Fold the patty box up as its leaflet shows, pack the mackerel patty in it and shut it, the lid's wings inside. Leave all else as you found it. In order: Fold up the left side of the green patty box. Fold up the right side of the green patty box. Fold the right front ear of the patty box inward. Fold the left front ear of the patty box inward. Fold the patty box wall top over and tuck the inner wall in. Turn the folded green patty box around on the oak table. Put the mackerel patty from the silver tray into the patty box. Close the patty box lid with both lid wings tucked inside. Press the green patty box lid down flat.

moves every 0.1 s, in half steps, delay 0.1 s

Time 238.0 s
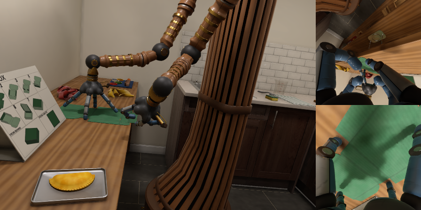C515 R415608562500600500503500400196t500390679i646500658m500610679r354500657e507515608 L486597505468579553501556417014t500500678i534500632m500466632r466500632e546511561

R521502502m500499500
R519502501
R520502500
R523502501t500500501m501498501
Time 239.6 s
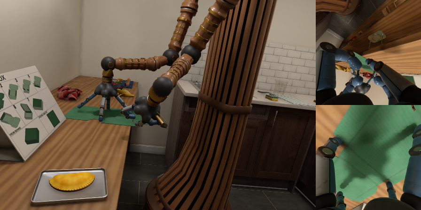C515 R436608563499600500503500400196t500390679i646500658m500610679r354500657e525522618 L486597505468579553501556417014t500500678i534500632m500466632r466500632e546511561

R528504501
R523504501
R519502501t500502500
R514502502
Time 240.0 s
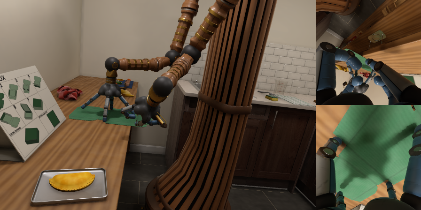C515 R441608563499600500503500400196t500390679i646500658m500610679r354500657e528523620 L486597505468579553501556417014t500500678i534500632m500466632r466500632e546511561

R511504500
hold
hold
hold
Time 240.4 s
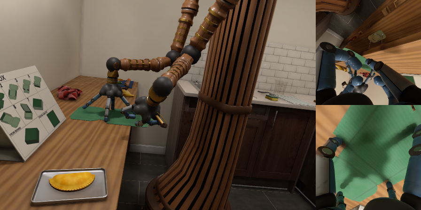C515 R442608563499600500503500400196t500390679i646500658m500610679r354500657e529523620 L486597506468579553501556417014t500500678i534500632m500466632r466500632e546511561

R506482502501496498500
R506466502501492498500
R504472502500482500500t500500501
R507488503501474498500t500499500m499501500
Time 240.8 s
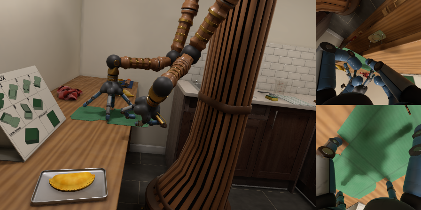C515 R443604563500600500510500401196t500391679i646500658m501609679r354500657e530523621 L486597505468579553501556417014t500500678i534500632m500466632r466500632e546511561

R509496504501472498500
R510498502500470500500
R514500502500470500500
R521500502500470500500
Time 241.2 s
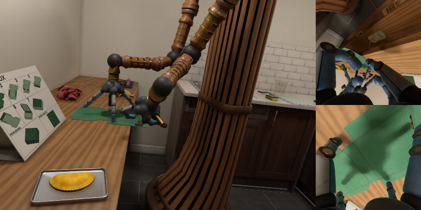C515 R444603563500600500530500405196t500390679i646500658m500610679r354500657e530523621 L486597505468579553501556417014t500500678i534500632m500466632r466500632e546511561

R524498506500470500500
R526498506500470500500
R526498506500470500500
R530500506500470500500
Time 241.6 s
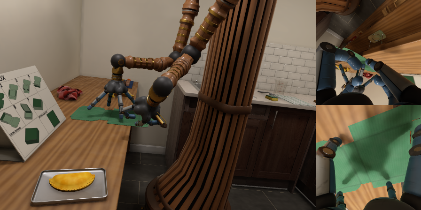C515 R450603565500600501554500416196t500390679i646500658m500610679r354500657e535524625 L486597506468579553501556417014t500500678i534500632m500466632r466500632e546511561

R533498505500470500500
R534498506500472500500
R530498506500478500500
R522500505500484500500
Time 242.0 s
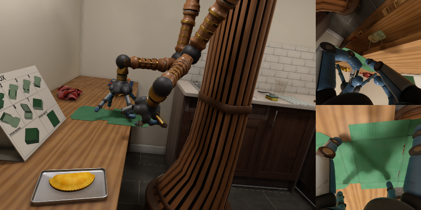C515 R456603566500600500569500428196t500390679i646500658m500610679r354500657e538525628 L486597506468579553501556417014t500500678i534500632m500466632r466500632e546511561

R512500503500492500500
hold
hold
hold
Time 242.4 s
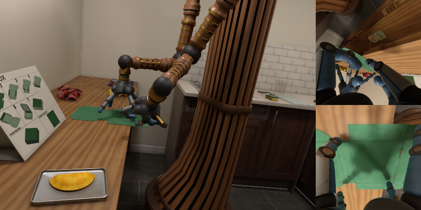C515 R458603566500600501573500432196t500390679i646500658m500610679r354500657e540525629 L486597506468579553501556417014t500500678i534500632m500466632r466500632e546511561

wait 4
Rt500502500i504500496m500498500r496500496
Rt500518506i489500509m500486505r511500509
Ri489500509m500486504
Rt500515504i489500509m500486504r511500509
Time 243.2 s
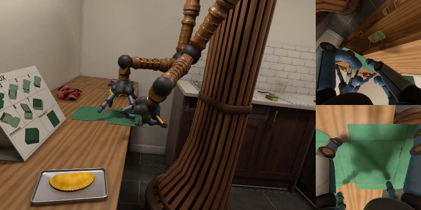C515 R458603566500600501573500431191t500395681i646500658m500606680r354500657e540525629 L486597506468579553501556417014t500500678i534500632m500466632r466500632e546511561

Ri488500508m500487503r512500508
Rt500504500i488500508m500489502r512500508
Rt500505500i488500508m500491501r512500508
Rt500506500i487500507m500494500r513500507
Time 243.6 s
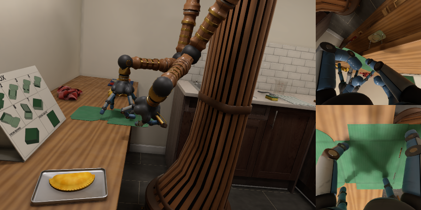C515 R458603566500600501573500431159t500411685i629500670m500589685r370500670e540525629 L486597506468579553501556417014t500500678i534500632m500466632r466500632e546511561

Rt500506500i487500507m500495500r513500507
Rt500506500i487500506m500495500r513500506
Rt500506499i487500506m500495499r513500506
Rt500505499i486500505m500496499r514500505
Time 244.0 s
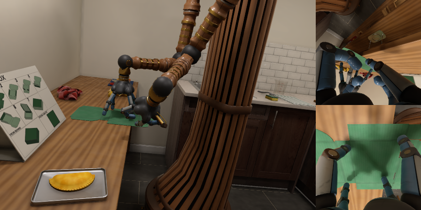C515 R458603566500600501573500431144t500419685i614500679m500582685r385500678e540525629 L486597505468579553501556417014t500500678i534500632m500466632r466500632e546511561

Rt500505499i487500504m500496499r513500505
Rt500506499i490500503m500495499r510500503 Le521510491
Rt500506499i492500502m500495499r507500502 Le538520486
R503498499t500506499i493500501m500495499 Le544522484
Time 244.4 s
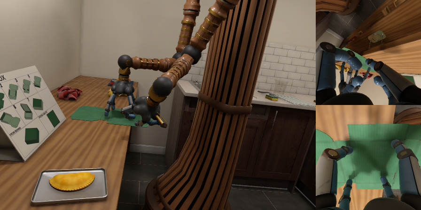C515 R458603566500600501573500431128t500427683i598500684m500575684r402500685e540525629 L486597505468579553501556417014t500500678i534500632m500466632r466500632e551513560

Rt500505499m500495499r504500500 Le542520483
Rt500505498i495500500m500495499 Le541518480
Rt500505498i495500500m500495499r504500500 Le540518478
Rt500506498i495500500m500496499r505500500 Le540516478
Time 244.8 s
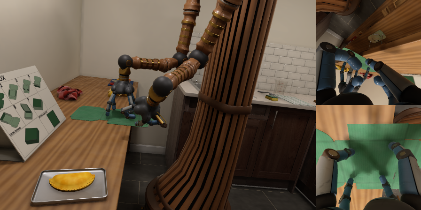C515 R458603566500600501573500431117t500433682i591500685m500569683r407500685e540525629 L486597505468579552501556417014t500500678i534500632m500466632r466500632e558516557

Rt500505498i494500500m500496499r505500500 Le537514479
Ri494500500m500496498r505500500 Le535514478
Ri495500500m500496498r505500500 Le533514477
Ri495500500m500496498r506500500 Le532512475
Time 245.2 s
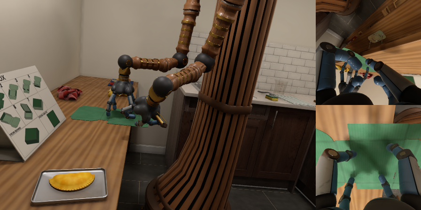C515 R458603566500600501573500431105t500440679i584500685m500564681r413500685e540525629 L486597506468579552501556417014t500500678i534500632m500466632r466500632e566519553

Ri495500500m500497499r505500500 Le532510476
Ri496500499m500498499r505500500 Le524508480
Ri496500499r505500500
Ri496500499r504500499
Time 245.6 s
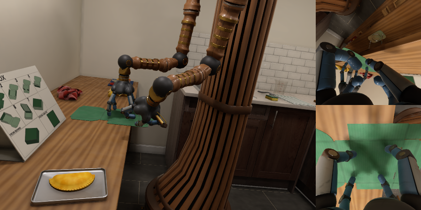C515 R458603566500600501573500431101t500440679i577500685m500560679r420500685e540525629 L486597505468579552501556417014t500500678i534500632m500466632r466500632e573521549

Ri495500499r504500499
Ri495500499r504500499
Ri495500499r505500499
Ri495500499r505500499
Ri496500499r505500499 L502498501
Ri496500499r504500499 L499496502
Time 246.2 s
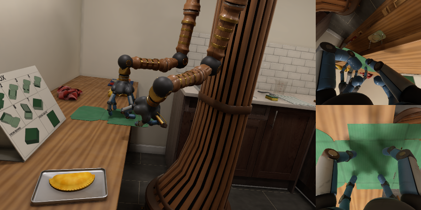C515 R458603566500600501573500431100t500440679i569500683m500559679r428500683e540525629 L486597505468579553501556417014t500500678i534500632m500466632r466500632e573521549

Ri496500499r504500499 L495494502499502502500
Ri496500498r504500499 L492490503500506504500
Ri497500498r504500499 L488488504500508504500
Ri497500498r504500498 L484486506498508506500
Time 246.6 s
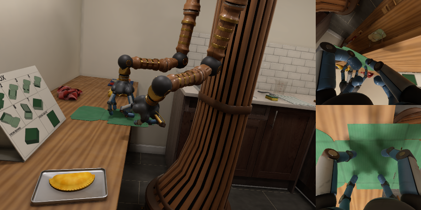C515 R458603566500600501573500431100t500440679i564500681m500559679r433500682e540525629 L485595506468578554498556417014t500500678i534500632m500466632r466500632e573521548

Ri496500498r504500498 L482482507500508506500e492502492
Ri497500499r504500498 L479478509499510508500
Rr504500498 L476478510499514508500
L476476511499516508500e493502482
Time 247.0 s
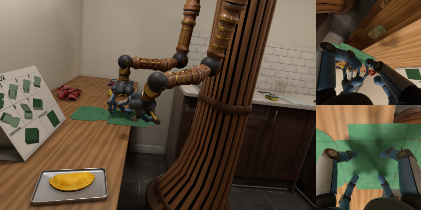C515 R458603566500600501573500431100t500440679i560500679m500559679r439500680e540525629 L480591508468577555489555417014t500500678i534500632m500466632r466500632e572522546

L478474512500516511500
L476470516500516511500e492502484
L475470518500518511500
L476468520499522513500e492504477
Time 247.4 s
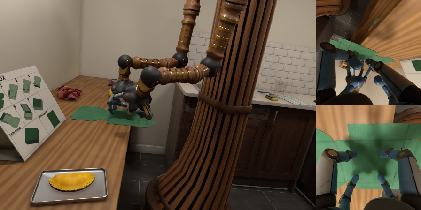C515 R458603566500600501573500431100t500440679i560500679m500559679r441500679e540525629 L473585511471575559473552419014t500500678i534500632m500466632r466500632e570523541

L479468524499524513500
L480468526497524512500e494504478
L484470528499524513500
L488470530499526513500e496502474
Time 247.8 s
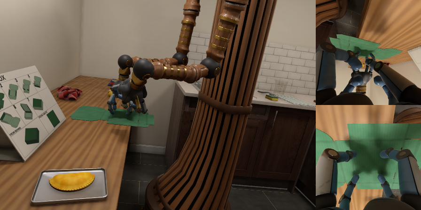C515 R458603566500600501573500431100t500440679i560500679m500559679r441500679e540525629 L469579516475574562456548425014t500500678i534500632m500466632r466500632e569523537

L491470533500528511500e495502472
L496472535500530511500
L503476534500530511500e501504468
L507478535501530509500
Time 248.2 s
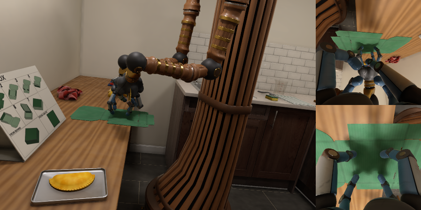C515 R458603566500600501573500431100t500440679i560500679m500559679r441500679e540525629 L468572524485573566434543438014t500500678i534500632m500466632r466500632e569524530

L511482535499528508500
L516488529500524506500
L517490522500520504500e504502476
L515496511497514501500e507502468
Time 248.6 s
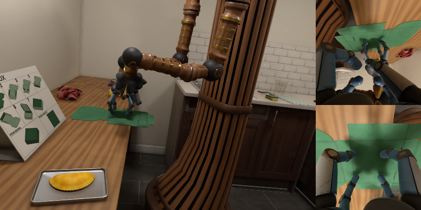C515 R458603566500600501573500431100t500440679i560500679m500559679r441500679e540525629 L470569530494574567422539451014t500500678i534500632m500466632r466500632e570525523

L512502498498506499500e507502473
L509508489497496497500
L506512481497490497500
L503514477497486497500
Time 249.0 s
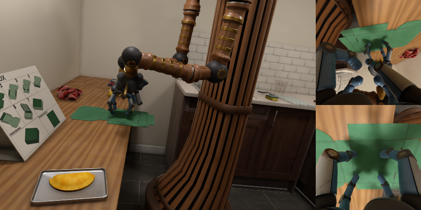C515 R458603566500600501573500431100t500440679i560500679m500559679r441500679e540525629 L471571528496576565423539450014t500500678i534500632m500466632r466500632e573525517

L503516473496484494500
L503518471496482494500e510500491
L503518471498480495500
L506522466496478494500
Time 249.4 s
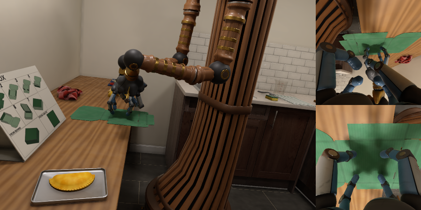C515 R458603566500600501573500431100t500440679i560500679m500559679r441500679e540525629 L471574523492577563430541442014t500500678i534500632m500466632r466500632e575525514

L509522469496480494500e519500491
L508522475498480495500
L510522476498480495500e519500495
L513522479498480495500
